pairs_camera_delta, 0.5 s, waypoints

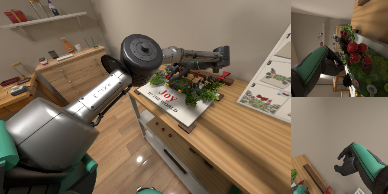R 173 -344 303, 34 30 89, 26 -94 22, 11, tips 15 29 124, 15 65 125, 6 44 74, -10 40 66, -21 39 59. L 136 -106 524, -63 61 49, 34 77 -54, 0, tips 16 -38 124, 17 -53 126, 7 -44 68, -10 -41 61, -22 -40 55. Base. Head 34 28. Camera 1170, -16 -74 -66

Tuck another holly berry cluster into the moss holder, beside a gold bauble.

R: position x=+0 y=+0 z=+0 grip=+1 thumb thumb_x=+0 thumb_y=+0 thumb_z=+0 index index_x=-1 index_y=+0 index_z=+0 middle middle_x=+0 middle_y=-1 middle_z=-1 ring ring_x=+0 ring_y=+0 ring_z=-1 little little_x=+0 little_y=+0 little_z=+0 | L: position x=+6 y=+1 z=+4 rotation rx=+0.1 ry=+0.0 rz=+0.0 thumb thumb_x=+0 thumb_y=-4 thumb_z=-1 index index_x=+1 index_y=+4 index_z=-1 middle middle_x=+0 middle_y=+0 middle_z=+0 ring ring_x=+0 ring_y=+0 ring_z=+1 little little_x=+0 little_y=+0 little_z=+0 | base forward=+0 left=+0 turn_left=+0.0
